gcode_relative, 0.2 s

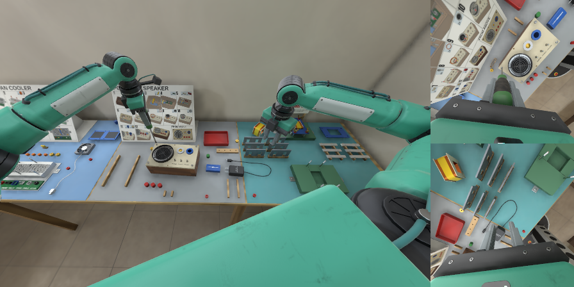R 424 -373 188, 0 0 -100, -94 -34 0, 30. L 662 79 231, 1 -2 -100, -100 -1 -1, 29. Base. Head -20 49. Camera 129 -28 615, 62 -23 -75, -34 -94 0

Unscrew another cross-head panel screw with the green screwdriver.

T2 G91 G1 X-1.3 Y0.0 Z0.6 A0.1 B0.6 C-24.8 S0.0
